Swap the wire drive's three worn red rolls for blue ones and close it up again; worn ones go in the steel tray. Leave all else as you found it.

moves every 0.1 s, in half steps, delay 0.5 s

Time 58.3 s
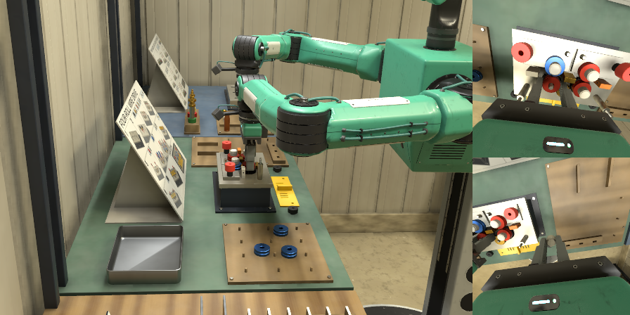C521 R512615639500600500493500600019e552573722 L512634589500600499492501600035e536575500

L458458428
L447482413500498500500
L444496410500496500500
L446506411
L446510411501498501500e522506458
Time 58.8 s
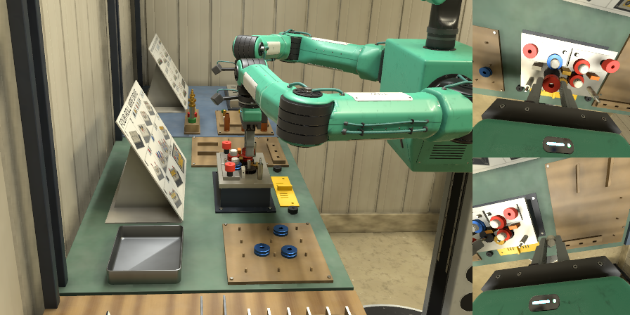C521 R512615640500600500493500600019e552573722 L511619587500600500493500600035e538567497

L446512411
L446516411499496501500
L446520414
L446522414
L446522414500498500500
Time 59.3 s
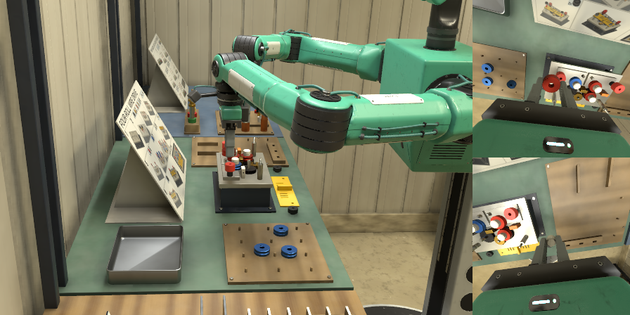C521 R512615639500600500493500600019e552573722 L496617564501600500491500600035e544568483

L446520414500496500500
L446520414
L447520416499498501500
L447520416499498501500
L446522414500496503500
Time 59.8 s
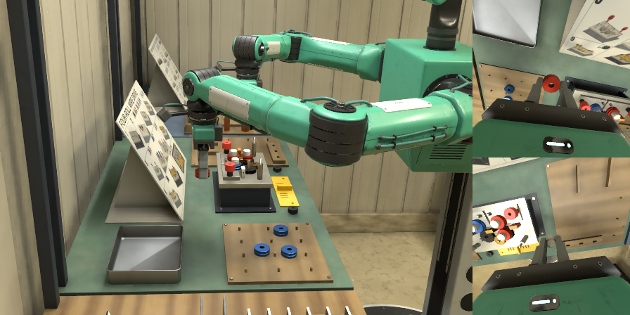C521 R512615639500600500493500600019e552573722 L480623539501600500489500599035e549572475

L447526416
L449532420499498501500
L455550431
L463566446
L479572470
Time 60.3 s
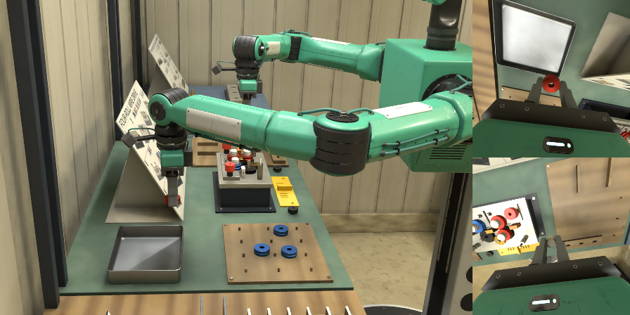C521 R512615639500600500493500600019e552573722 L465629516501600500486500599035e549575475

L494568492
L503552500
L503532503
L502516504
L503510503
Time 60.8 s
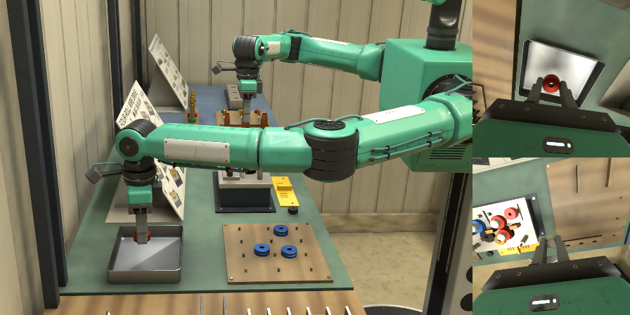C521 R512615639500600500493500600019e552573722 L453643496501600500484500599035e545582482

L504504501
hold
hold
L503498500500500500500
hold
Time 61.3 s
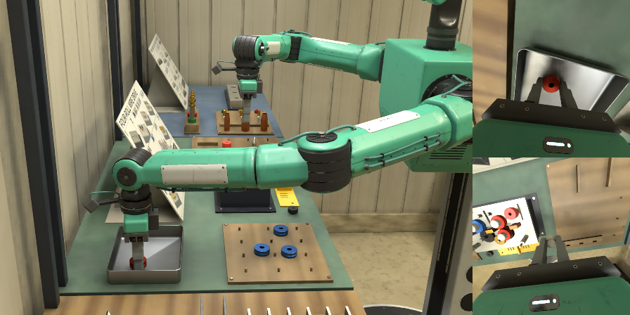C521 R512615639500600500493500600019e552573722 L452654496500600500485500599035e544586483

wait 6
L503498500500500500514
L503498500500500500511
hold
hold
L503492503
L504480501
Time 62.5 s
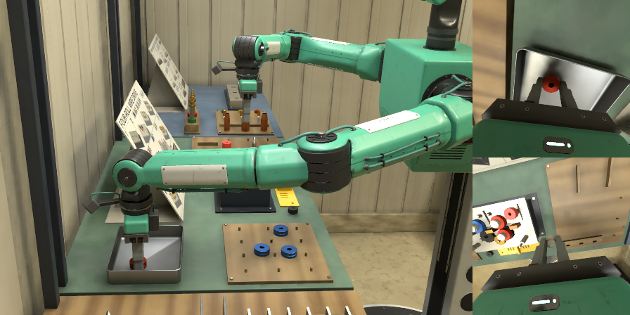C521 R512615639500600500493500600019e552573722 L452654496500600500485500599035e544586483

L506460500
L511436502
L526422508500500500505
L560438512
L590462518501502499497
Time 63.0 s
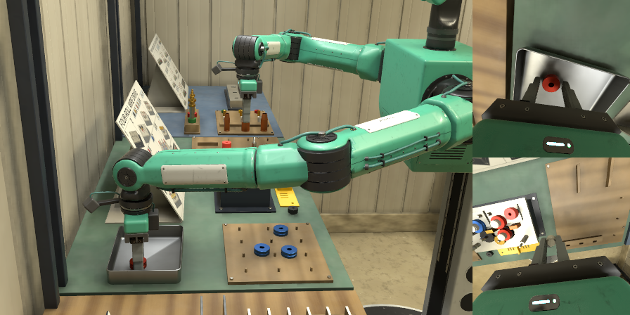C521 R512615639500600500493500600019e552573722 L452653496500600499485501599046e545586483

L604484520501504499500
L606496524501504499500
L607502526501504499500
L606500524501506499500
L606500524501506499500
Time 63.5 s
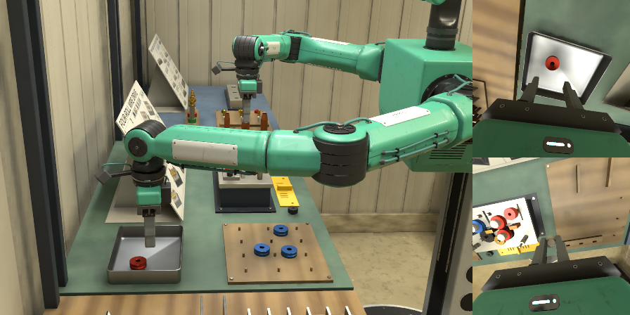C521 R512615639500600500493500600019e552573722 L464638499500600499485501599048e553579470

L607502523501504499500
L607504523501504499500e554500463
L604508523501504499500e546496471
L591516522
L573526518
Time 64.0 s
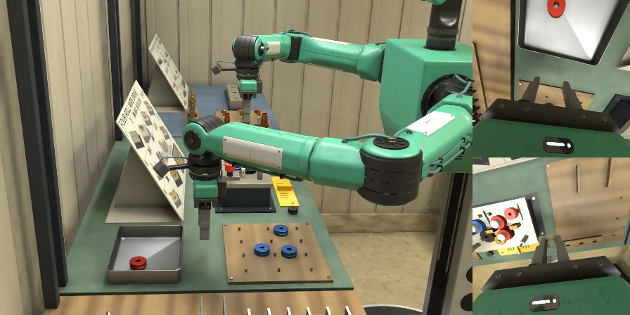C521 R512615639500600500493500600019e552573722 L492638505500600500490500599048e570579453

L543530510
L517528505
L506520503
L501510501
L501504501
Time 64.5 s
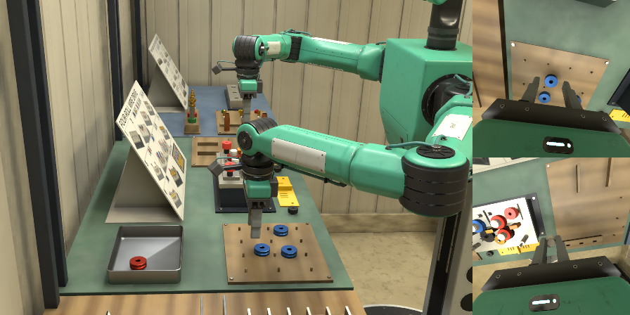C521 R512615639500600500493500600019e552573722 L517641510500600500492500600048e583579445

hold
hold
L503500500
L503510500
L501522501
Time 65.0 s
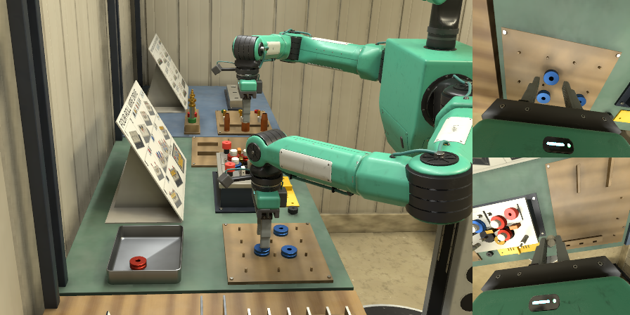C521 R512615639500600500493500600019e551573722 L519646511500600500492500600048e584581445

L501524501
L501520501
L501514501
L501508501
L501504501
hold
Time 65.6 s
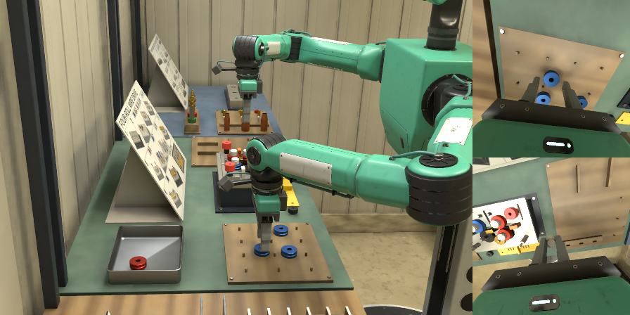C521 R512615639500600500493500600019e551573722 L519650511500600500492500600048e584582445

hold
L503496500499500501460
L503496500499500501460
L501498501500500500460
L501498501
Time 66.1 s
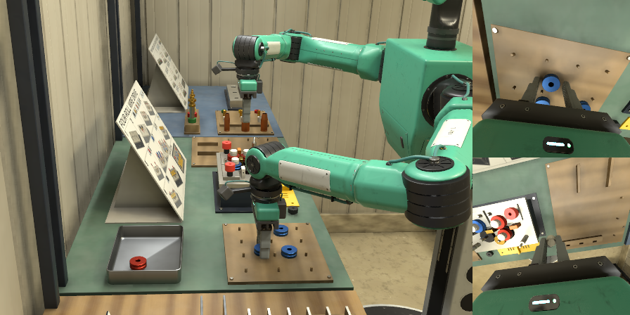C521 R512615639500600500493500600019e551573722 L519653511500600500492500600048e583583445

hold
hold
L501480501
L501460501
L502434504
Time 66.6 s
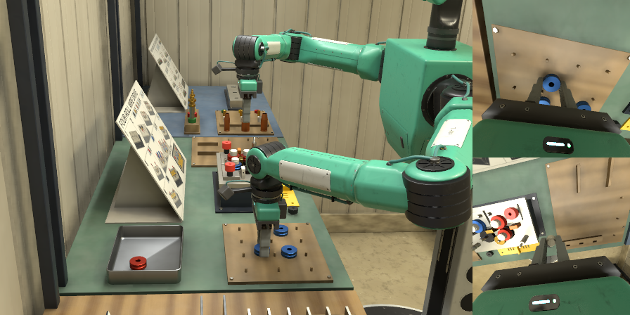C521 R512615639500600500493500600019e551573722 L519653511500600500492500600034e584583445

L503414511
L500410530e475468512
L498418552
L496438575
L495458591
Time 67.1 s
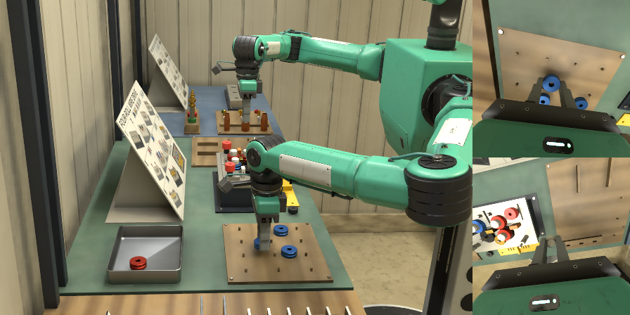C521 R512615639500600500493500600019e551573722 L519645511500600500492500600034e584581445

L495468596
L495470599
L495470599e426482568
L495472599e432480568
L495474599e435482573
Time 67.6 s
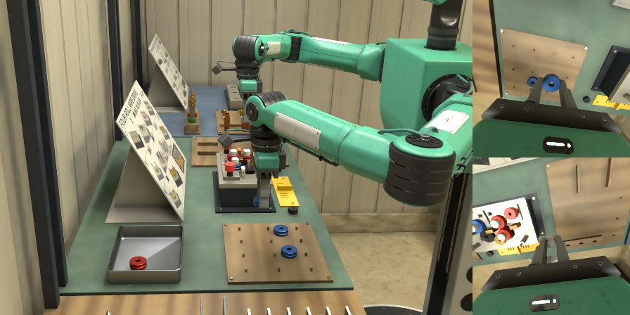C521 R512615639500600500493500600019e551573722 L518627527500600500492500600034e572575452

L495476599
L495478599
L495484599
L495492599
L495500596
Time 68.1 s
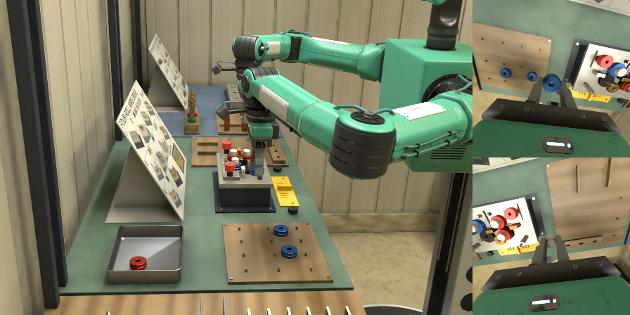C521 R512615639500600500493500600019e551573722 L516619554500600500492500600034e553570469

L496520578
L498536555
L500538527
L503530506
L503518497
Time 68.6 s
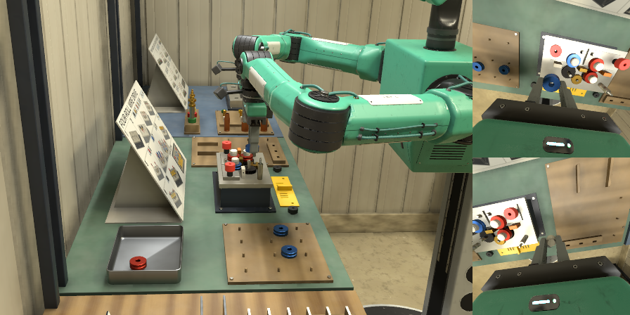C521 R512615640500600500493500600019e551573722 L514616582501600500492500600034e539568492

L503510497
L501504499
hold
hold
hold
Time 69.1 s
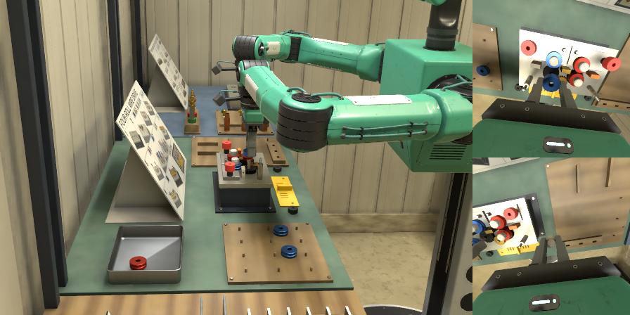C521 R512615639500600500493500600019e552573722 L513625589500600500492500600034e536573499

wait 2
L501500499
L501502499
L501504499
L501506499
L503508497
L503508497
L501508499
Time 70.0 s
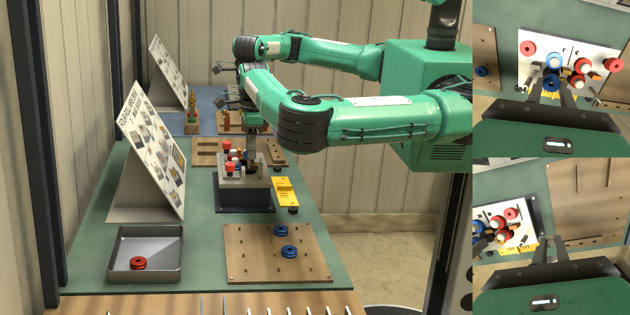C521 R512615640500600500493500600019e552573722 L513626589500600500492500600034e536573499

L503508500
L503508500
L503508500
L501508499
L501508499
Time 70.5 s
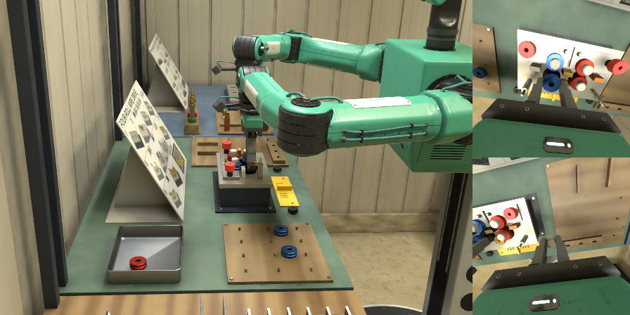C521 R512615640500600500493500600019e552573722 L513629589500600500492500600034e536575499

L501508499
L503508500
L504508498
L504506498
L501502499
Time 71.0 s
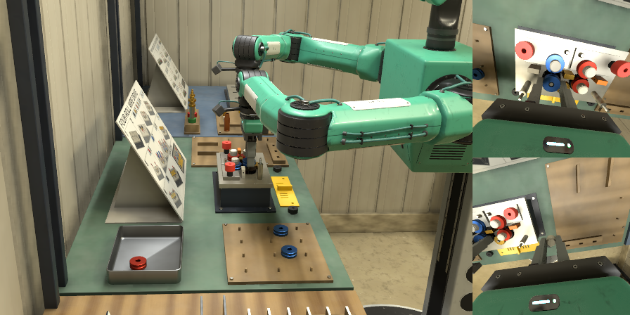C521 R512615640500600500493500600019e552573722 L513632589500600500492500600034e536576499

hold
hold
hold
L501498499
hold
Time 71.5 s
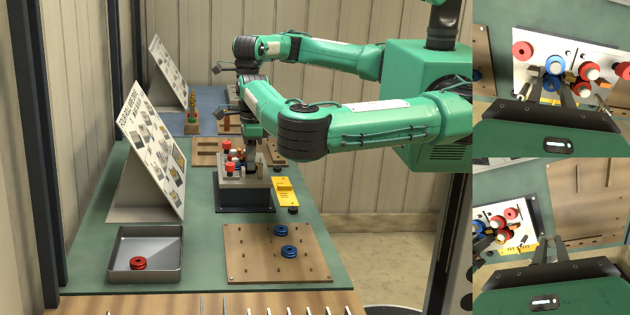C521 R512615640500600500493500600019e552573722 L513634589500600500492500600034e536577499

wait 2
L501498499500500500514
L501496499
L503482500
L504464498
L504438493
R503498497 L505420483
R503498479 L508430450
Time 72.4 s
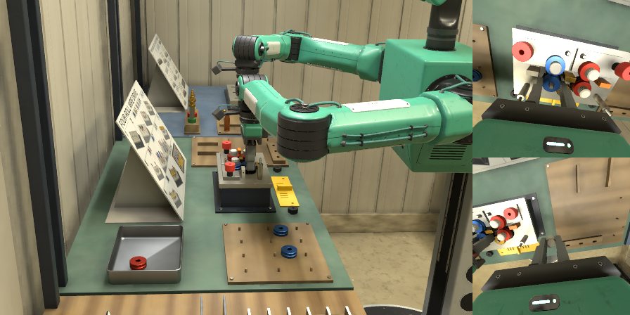C521 R512615640500600500493500600019e552573722 L513634589500600500492500600048e536577499

R503498456 L511454420
R504500425 L513478400500500500500
R505500404 L513494395
R506502394 L513500395
R507502392 L514500396e558502420
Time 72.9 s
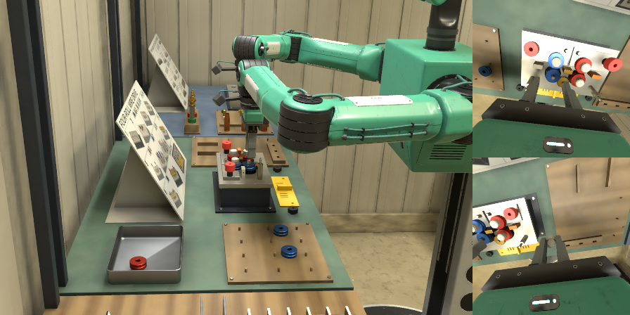C521 R512615639500600500493500600019e551573721 L513619586500600500492500600048e538570494

R507504392 L513500400
R507508395 L512500408
R506518405 L511502429
R504526422 L508500453
R502530453 L505498477
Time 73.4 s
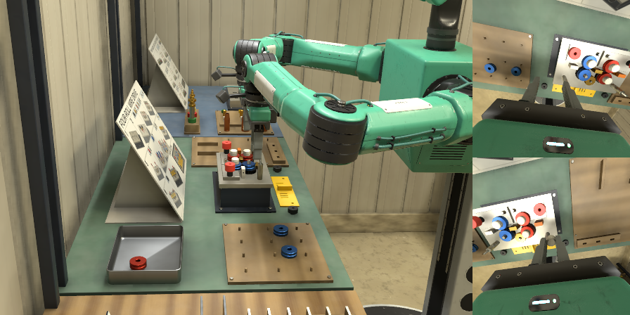C521 R512616616500600500493500600019e538573701 L516616559500600500492500600048e552570471

R502528480
R503520497
R503512503 L502498504
hold
R503500500
